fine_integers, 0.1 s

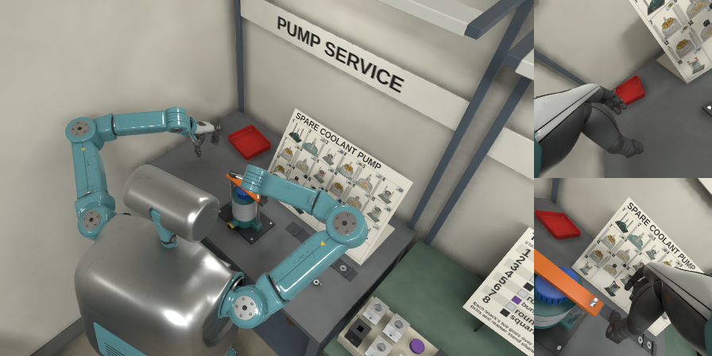R 477 -103 203, 2 5 -100, 97 -26 1, 32, tips 16 14 110, 16 79 112, 6 43 75. L 581 223 173, 0 0 -100, -99 13 0, 66, tips 15 -6 125, 24 -87 125, 7 -87 125. Base. Camera -255 -453 1240, 58 30 -76, 48 -88 3
47745,-10299,20299,-24710,-18991,-709,3207,1582,1437,10982,1557,7950,11213,580,4340,7489,58070,22291,17334,20730,-23602,-22,6642,1528,-573,12456,2406,-8723,12512,656,-8708,12531,0,0,0

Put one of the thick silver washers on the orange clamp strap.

47613,-15225,17686,-24598,-18896,-881,2897,1595,1750,10697,1556,8095,11482,578,4338,7477,58060,22289,17285,20738,-23599,-38,6654,1529,-594,12458,2403,-8743,12511,652,-8728,12533,5,7,3
